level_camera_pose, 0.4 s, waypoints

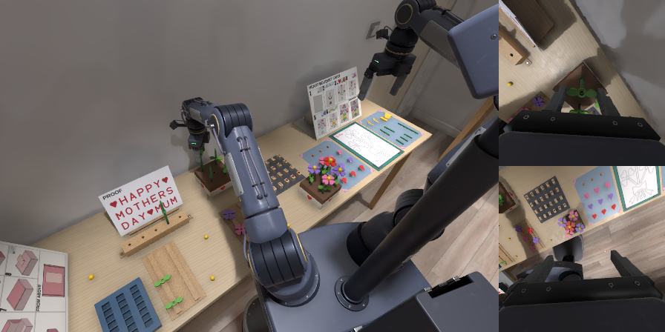R 419 402 710, 0 100 0, 95 0 30, 110. L -172 747 770, 0 100 0, 12 0 99, 58. Base. Camera 924, 3 73 69, 100 -4 0
R605601428500600500595500530110 L457687443500600500512500599058 B500500500

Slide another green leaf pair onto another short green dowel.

L457695443500600500512500599053
